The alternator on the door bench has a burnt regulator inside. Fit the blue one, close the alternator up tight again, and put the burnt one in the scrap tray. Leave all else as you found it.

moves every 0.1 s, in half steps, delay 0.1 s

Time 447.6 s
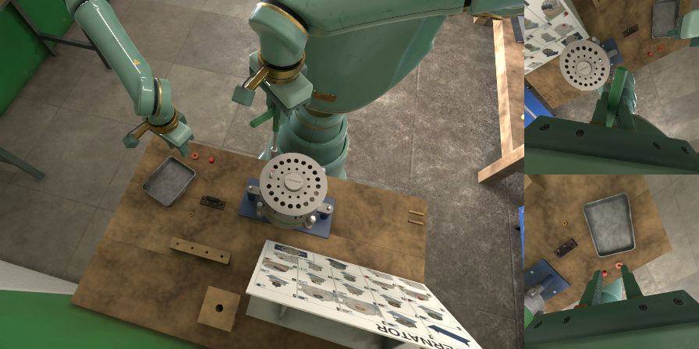C566 R446673344500600500417500556033e411587398 L505621336501600503433498574014e574540325

L501498502500442500500e501502497
L501500502500462500500e501506494
L500498500
L500498500500496500500
hold
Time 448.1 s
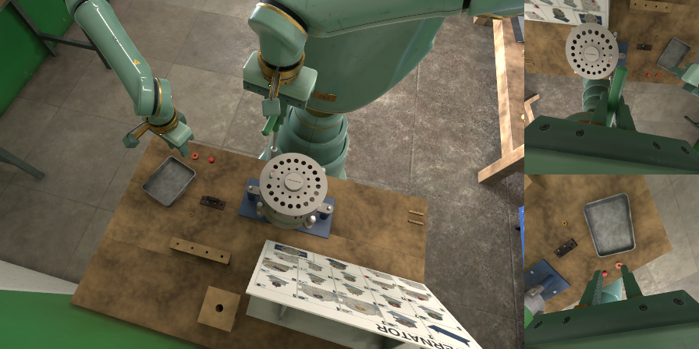C566 R446673344500600500417500556033e411587398 L504621335499600503407498537014e574540324

hold
L501500502500500500500
L501502502
L502506503
L501508502
L501506502500516500500
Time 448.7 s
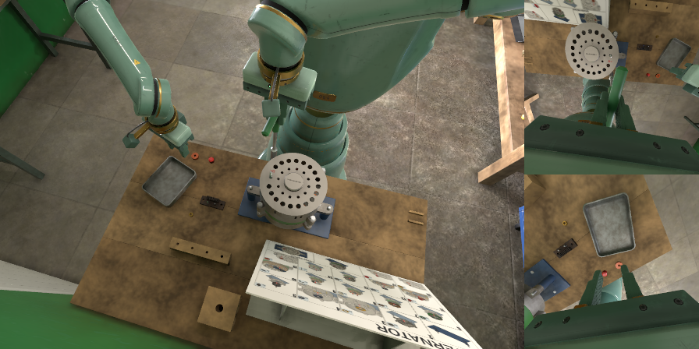C566 R446673344500600500417500556033e411587398 L504622335499600503407498537014e573541324

L501504502500558500500
L501500502500596500500
L500500500500612500500
L500500500502612499500
L500500500500614500500
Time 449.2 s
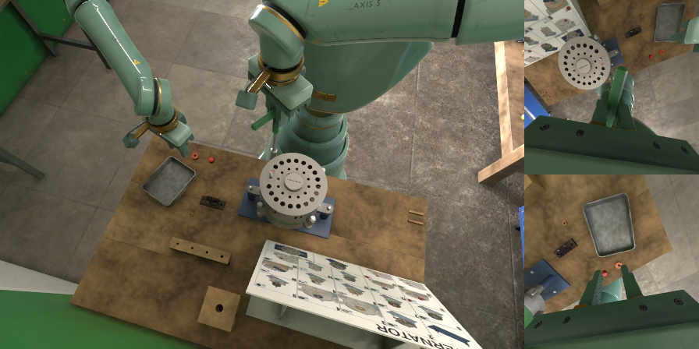C566 R446673344500600500417500556033e411587398 L505623337501600502442499582014e575548319

L501500502500614500500
L503500501501614502500
L503500501501616502500
L501500502500614500500
L501500502500614500500
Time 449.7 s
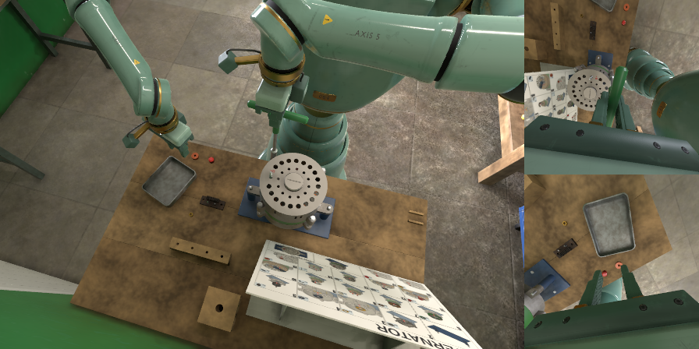C566 R446673344500600500417500556033e411587398 L509623337503600501540498591014e576563312

L501500502500614500500
L501500502500614500500
L501500502501614502500
L501500502501614502500e497556495
L502500503501614502500
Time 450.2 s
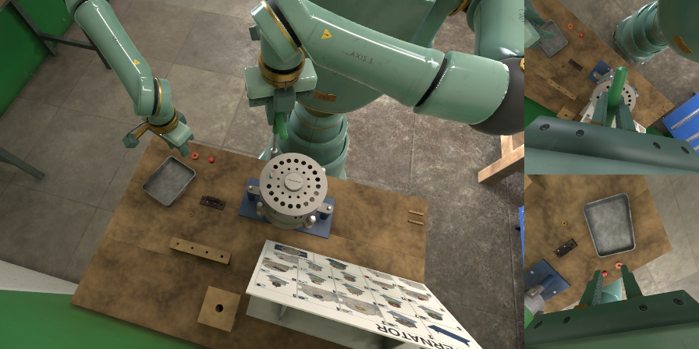C566 R446673344500600500417500556033e411587398 L511623334502600498599498512014e575575309

L500500504501614502500e491556501
L500500504500614500500
L501500502503612501500
L501502502503612501500
L501502502503614501500e495522503
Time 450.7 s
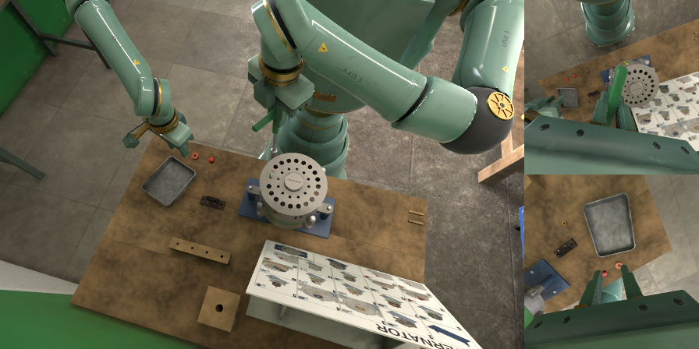C566 R446673344500600500417500556033e411587398 L510623331499600497562498421014e573588310

L501502502500616500500e498506501
L501500502502614499500e502498499
L501498502502614499500e500498500
L501498502502614499500
L501498502502614499500
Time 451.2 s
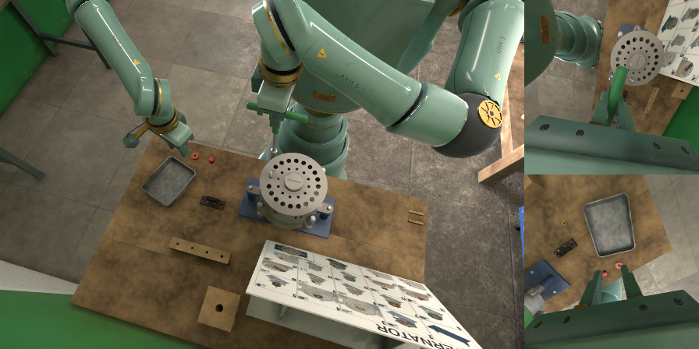C566 R446673344500600500417500556033e411587398 L506623331497600499464498407014e572591310

L501496502500598500500
L501492502500556500500
L501488502
L501488502503490501500
L503492501500448500500
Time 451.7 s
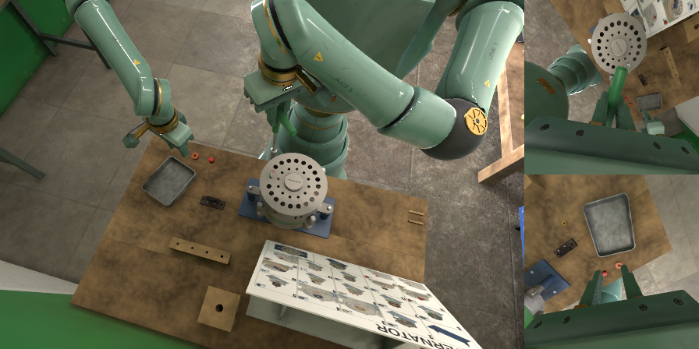C566 R446673344500600500417500556033e411587398 L505622332497600501415498448014e571595311

L502496499500410500500
L500496500500390500500
L501498502500386500500e510456494
L501498502500386500500
L501498502500386500500
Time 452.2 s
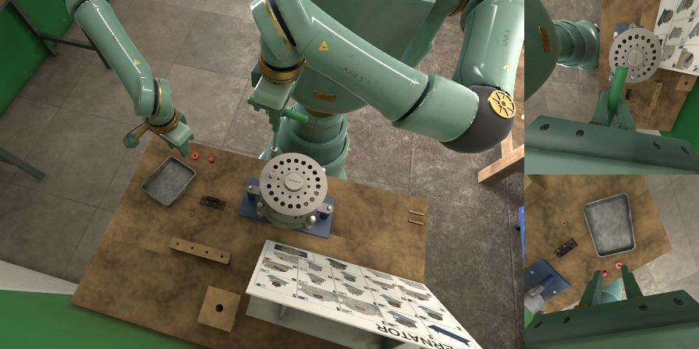C566 R446673344500600500417500556033e411587398 L507621331497600499473499404014e573585309

L501496502500386500500
L500496500500386500500
L498496501500386500500e507462503
L499498503500386500500
L501498502500388500500
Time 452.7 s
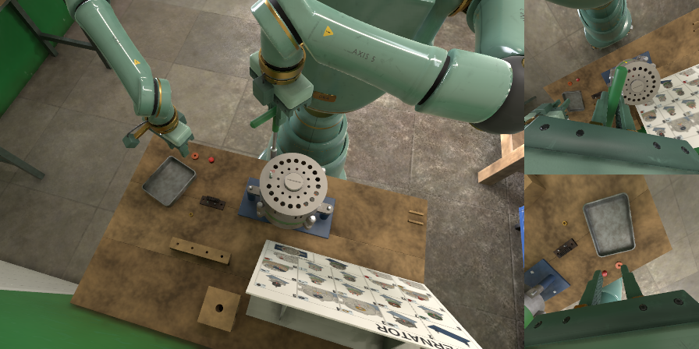C566 R446673344500600500417500556033e411587398 L510621332499600498569499428014e576573309

L501498502500386500500
L501496502500388500500
L501498502499386498500
L500498500499388498500
L500498500500386500500
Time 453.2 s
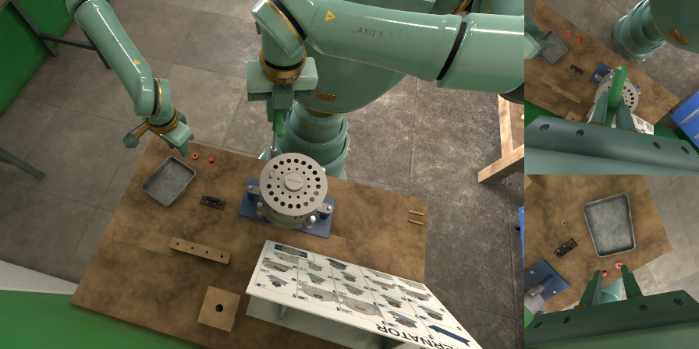C566 R446673344500600500417500556033e411587398 L511621335502600498598498521014e576560313

L500496500500386500500
L502496499500386500500
L502498499500386500500
L500498500500388500500
L500498500500388500500
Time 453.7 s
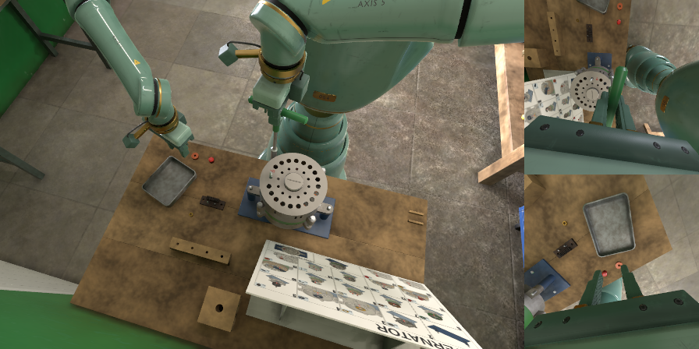C566 R446673344500600500417500556033e411587398 L508621337503600501531498595014e575546320

L502498499500388500500e492466529
L503498501500386500500e497484514
L500496500500390500500e501498502
L500498500500402500500e500502500
L500498500500420500500e499498503
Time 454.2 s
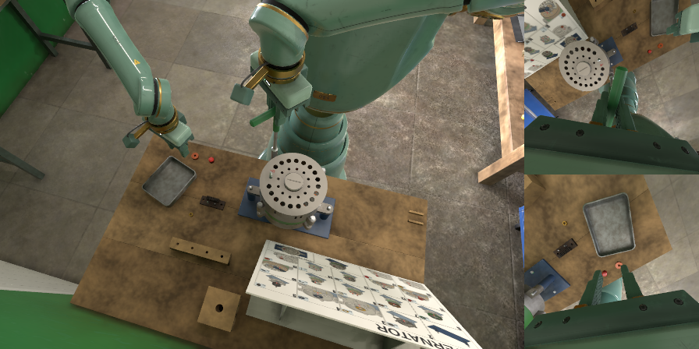C566 R446673344500600500417500556033e411587398 L505621337501600503436498576014e574540325

L503498501500440500500e501496502
L501496502500460500500e502502496
L501498502500480500500
hold
L501500502500498500500
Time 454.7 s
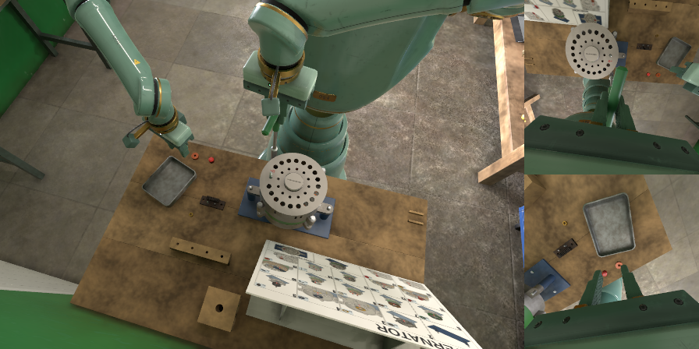C566 R446673344500600500417500556033e411587398 L504621335500600503407498537014e573540325

L501498502
hold
hold
hold
L500502500
L500506500
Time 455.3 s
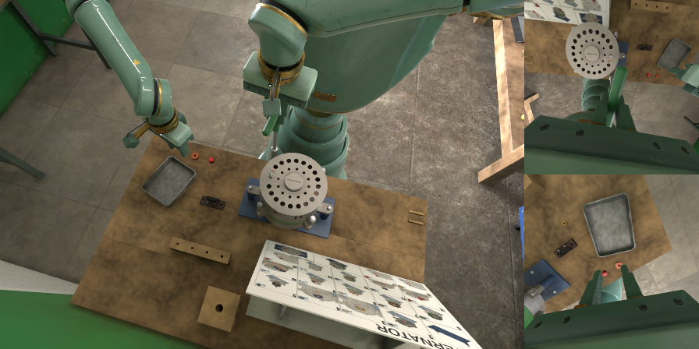C566 R446673344500600500417500556033e411587398 L504621335500600503407498536014e573540325

L500508500
L501508502500512500500
L501504502500550500500
L501500502500590500500
L500500500500610500500
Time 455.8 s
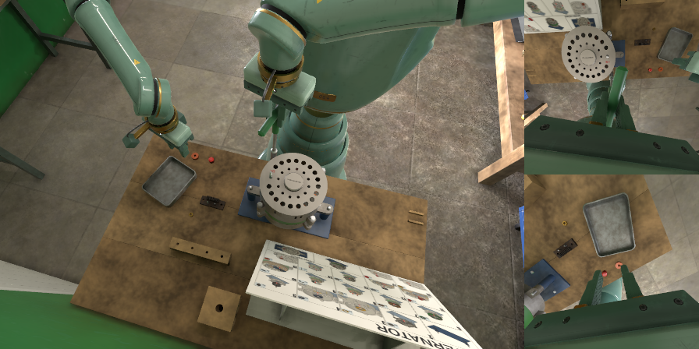C566 R446673344500600500417500556033e411587398 L504623336500600503418499557014e573542323

L500500500500614500500
L500500500500614500500
L501498502500614500500
L501500502500614500500
L501500502501612502500
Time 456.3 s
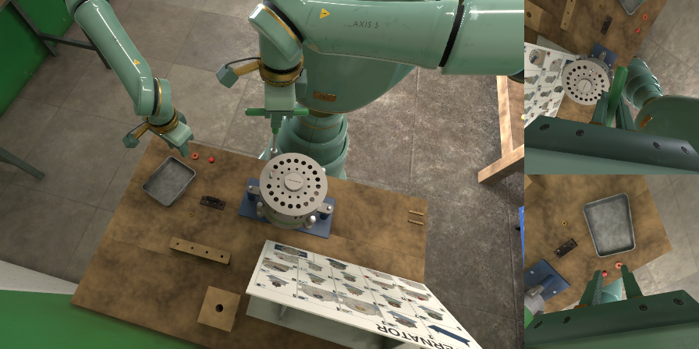C566 R446673344500600500417500556033e411587398 L507623337503600501507498600014e575556314

L501500502501612502500
L501500502500614500500
L501500502500614500500
L501500502500614500500
L501500502501614502500
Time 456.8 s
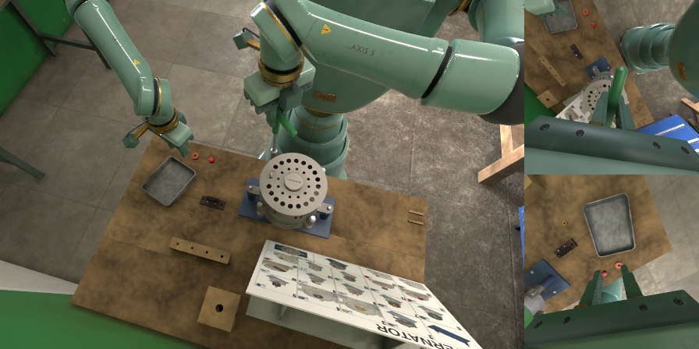C566 R446673344500600500417500556033e411587398 L510623336503600499589498546014e576569310

L501500502501614502500
L501500502501612502500e493558497
L501500502501616502500
L501500502501616502500
L501500502501614502500
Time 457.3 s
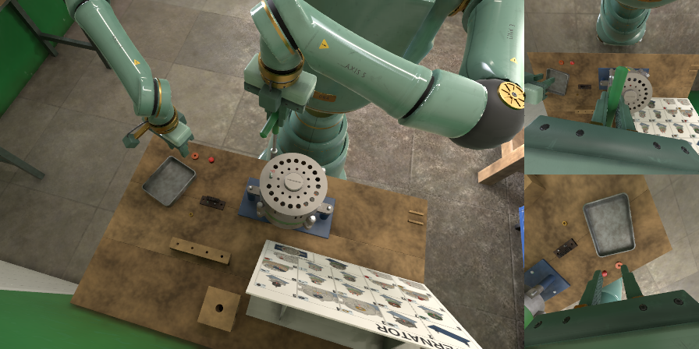C566 R446673344500600500417500556033e411587398 L510623332501600497585498447014e574583309

L501500502501612502500
L501500502501614502500e493530504
L500500500503614501500e497512502
L500500500502614499500e498502501
L501500502500614500500e500500500
